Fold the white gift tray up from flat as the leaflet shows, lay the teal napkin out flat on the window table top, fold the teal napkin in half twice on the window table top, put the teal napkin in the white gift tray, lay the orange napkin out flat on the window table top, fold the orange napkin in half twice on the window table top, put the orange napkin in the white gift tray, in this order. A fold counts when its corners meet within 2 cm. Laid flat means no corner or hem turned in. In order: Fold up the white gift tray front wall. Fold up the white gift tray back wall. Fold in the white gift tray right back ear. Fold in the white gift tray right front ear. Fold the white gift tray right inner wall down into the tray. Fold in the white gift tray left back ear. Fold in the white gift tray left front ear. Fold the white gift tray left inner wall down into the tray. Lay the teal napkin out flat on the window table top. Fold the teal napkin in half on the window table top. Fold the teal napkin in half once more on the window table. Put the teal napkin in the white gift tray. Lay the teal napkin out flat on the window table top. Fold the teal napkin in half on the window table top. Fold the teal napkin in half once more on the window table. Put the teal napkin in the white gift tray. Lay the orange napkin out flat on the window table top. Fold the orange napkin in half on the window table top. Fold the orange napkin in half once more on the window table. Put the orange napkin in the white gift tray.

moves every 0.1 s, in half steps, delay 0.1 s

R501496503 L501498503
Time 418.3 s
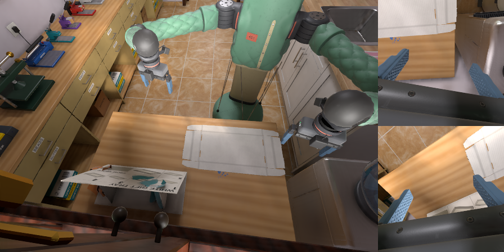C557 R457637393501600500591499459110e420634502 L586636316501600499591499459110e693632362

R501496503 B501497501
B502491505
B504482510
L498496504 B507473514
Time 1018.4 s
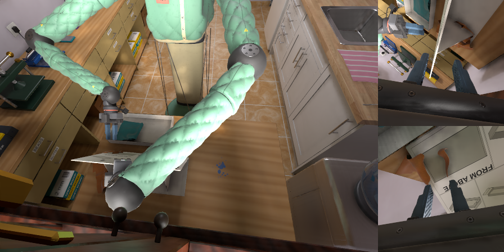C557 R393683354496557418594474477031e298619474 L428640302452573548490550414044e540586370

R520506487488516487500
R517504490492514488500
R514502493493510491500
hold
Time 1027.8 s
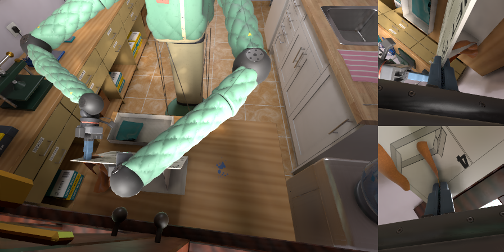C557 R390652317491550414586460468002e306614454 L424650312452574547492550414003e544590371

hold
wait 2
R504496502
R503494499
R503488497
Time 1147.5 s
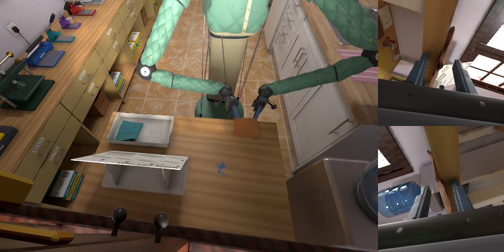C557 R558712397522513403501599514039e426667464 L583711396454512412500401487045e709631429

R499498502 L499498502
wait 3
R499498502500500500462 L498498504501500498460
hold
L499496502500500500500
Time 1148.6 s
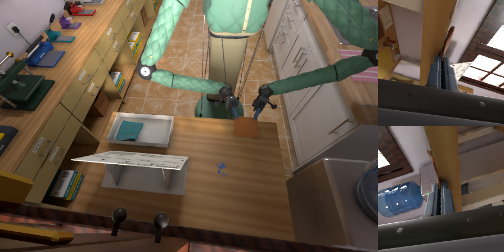C557 R558712398522513403501599514003e426667464 L583711396454512412500401486004e709630430

hold
R498490499503500499500 L498492504503500499500
R500484500504500500500 L498484506505500498500e503484493
R499480502505500498500 L498480506507500499500
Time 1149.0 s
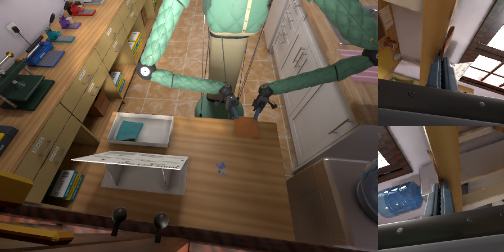C557 R558711398522515404501599516003e426667464 L583711396454514412499401485003e709630430

R498480504507500499500 L500480504509500499500
R497476501514500497500 L499476502513500499500
R499470497520500497500 L500472496520500497500
R498470495525500497500 L497470492525500497500
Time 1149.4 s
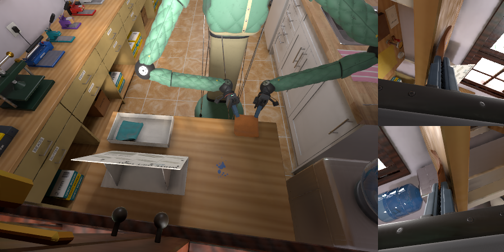C557 R558707397523522405503597524003e425665463 L583706396454522414498403476003e712626429

R497470492527500498500e487470473 L496470490526500495500e512452486
R496470488527500498500 L494470487526500495500
R495466481527500496500 L496466483527500496500
R494466483527500496500 L497466480527500498500
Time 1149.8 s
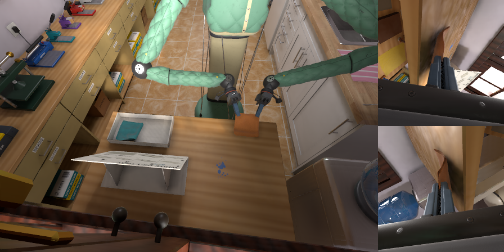C557 R557701395523540411505591542003e422660459 L582700393455539420496409458003e715617428

R494464483525500497500 L499468482525500497500e506442481
R497464481525500497500 L496466483527502496500
R497466481527500496500e493458458 L495466481527500496500
R494466483527498496500 L495466481526500495500
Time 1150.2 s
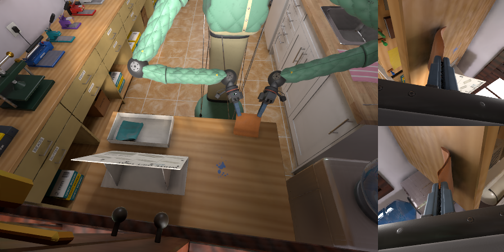C557 R557694391524556421507581559003e420653453 L582694389456555429494420441003e717605425

R492464482525498497500 L493462480523500496500
R490460481525500497500 L491458479525500497500
R490460481525500497500 L490460481526500495500e483430467
R492460484525500497500 L490462483526500495500
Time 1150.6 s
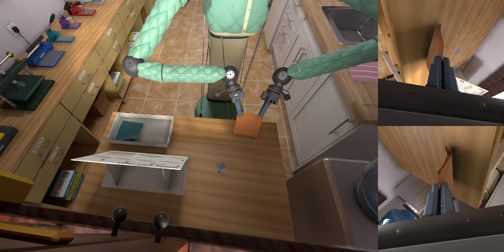C557 R555686386526569433508568573003e418644446 L581686384457568441492432427003e716593421

R489460485525500497500 L488462482525500497500
R480456485525500497500 L479456483525500497500e465424460
R469452485525500497500 L468450487523500496500
R464450488523500496500 L461448489524500495500
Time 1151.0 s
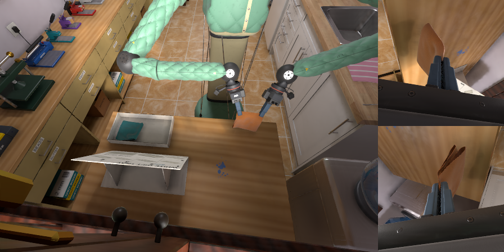C557 R552678382528579446510554584003e415634441 L577678380459578454491446416003e712578414

R461454491523500496500 L460452488523500496500e455446462
R442460494516500498500 L445460493518502499500e450478463
R426470500511498500500e445454529 L428472501512502498500
R418474501507500499500 L418474506507500499500
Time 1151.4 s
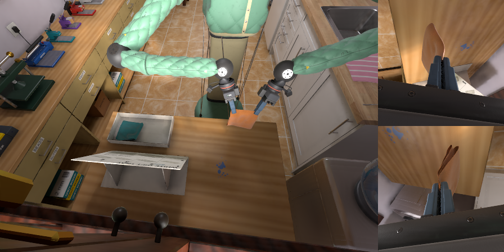C557 R542670380529586457511541590003e408624441 L567669377460585466489459409003e703567407

R414472500507500499500 L412470503505500498500
R418490506 L417488507
R422494505 L422492507
R426498507 L424496506
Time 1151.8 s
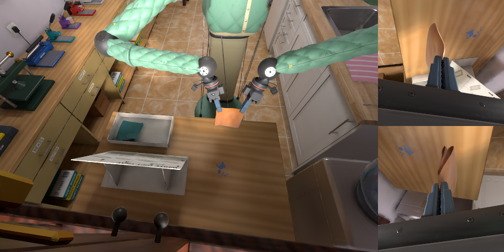C557 R524666380530587461510538592003e395615452 L549665378461587469489462408003e687565396

R428498508e458472550 L425494509
R426498507 L425496509
R424496506 L426496507e418508467
R425496509 L429496510
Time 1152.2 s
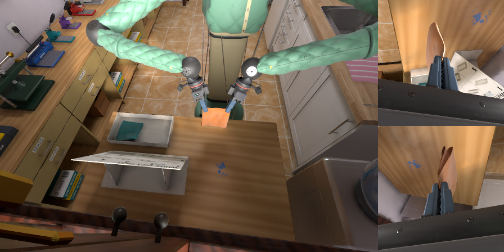C557 R508666381530587461510538592003e384609465 L532665379461587469489462408003e671567388

R429496510 L431496511
R451496508 L451496510
R474498505 L475498507
R494498504 L495498502
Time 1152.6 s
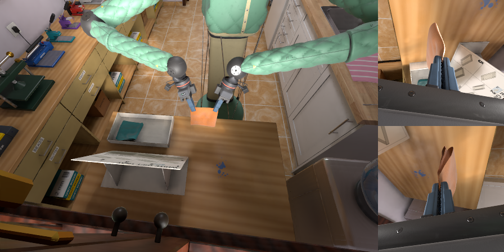C557 R494666383530587461510538592003e377604477 L520664381461587469489462408003e657569383

hold
hold
hold
R499498502
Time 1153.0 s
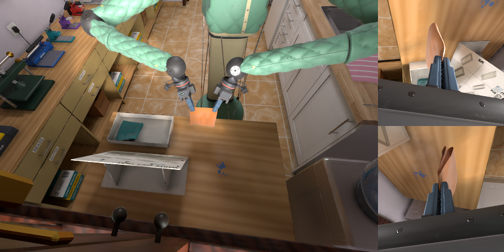C557 R494666383530587461510538592003e377604478 L519665380461587469489462408003e656569382

Re503496493
B501495500
B503488500
B506480501
